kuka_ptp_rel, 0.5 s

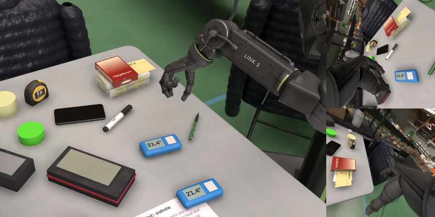R joints 117 26 -101 96 -102 76 -108, 566 -47 301, 0 0 -100, 100 0 0, 81, tips 13 -10 103, 18 89 104, 3 89 105, -11 90 102, -24 88 86. L joints 30 83 -22 123 66 -74 11, 458 382 191, 1 32 -95, -94 33 10, 27, tips 13 -19 105, 20 -58 106, 5 -59 105, -9 -34 55, -18 -33 50. Torso joints 630. Camera 379 1234 817, 10 -78 -62, -98 -17 6

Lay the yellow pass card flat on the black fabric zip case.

R: PTP_REL {A1 -0.05, A2 -0.01, A3 -0.08, A4 0.16, A5 -0.13, A6 -0.05, A7 0.20}
L: PTP_REL {A1 21.16, A2 -11.17, A3 -28.75, A4 -1.03, A5 -12.95, A6 -5.22, A7 -9.11}
L: GRIP(23.7)
L: SET_thumb({thumb_x 0.0, thumb_y -1.0, thumb_z 0.0})
L: SET_index({index_x 0.0, index_y 0.4, index_z -0.5})
L: SET_middle({middle_x 0.0, middle_y 0.3, middle_z 0.3})
L: SET_ring({ring_x 0.0, ring_y 1.1, ring_z 0.2})
L: SET_little({little_x -0.5, little_y -0.6, little_z -0.8})
SET_torso({t1 1.3})
